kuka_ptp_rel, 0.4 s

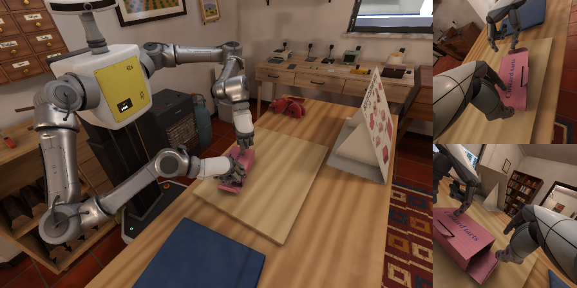R joints 26 42 -35 121 22 -51 42, 646 -132 78, 34 34 -88, 83 33 45, 26, tips 14 22 135, 16 81 136, 7 47 80, -11 43 71. L joints 75 48 -78 114 66 -55 33, 607 33 77, -7 9 -99, -58 81 12, 26, tips 14 -21 134, 16 -80 135, 6 -47 80, -11 -44 72. Torso joints 731. Base. Camera 824 -561 581, -38 70 -61, 90 42 -8

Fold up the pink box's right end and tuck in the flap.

R: PTP_REL {A1 -2.83, A2 -3.07, A3 0.57, A4 2.89, A5 -11.20, A6 -7.96, A7 4.11}
R: GRIP(25.3)
L: GRIP(28.5)
